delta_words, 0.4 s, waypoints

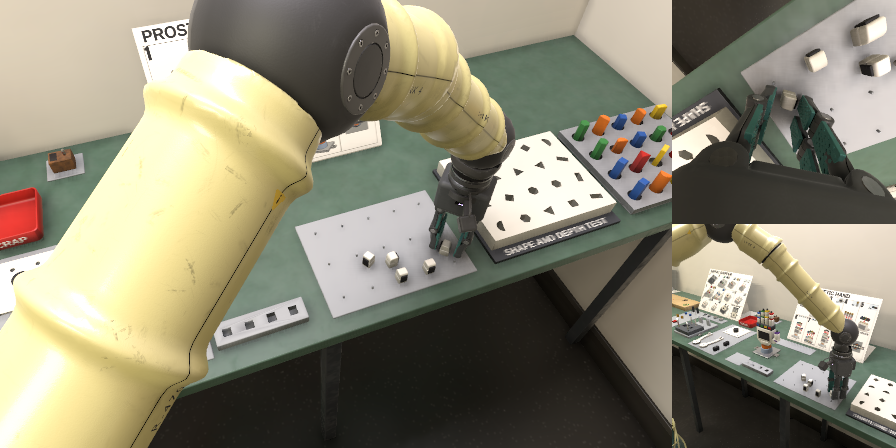R 214 722 547, 0 100 0, -91 0 41, 31. Base. Camera 751, 2 78 62, 100 -2 0

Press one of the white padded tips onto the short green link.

R left 1 away 1 close 21 B500500500
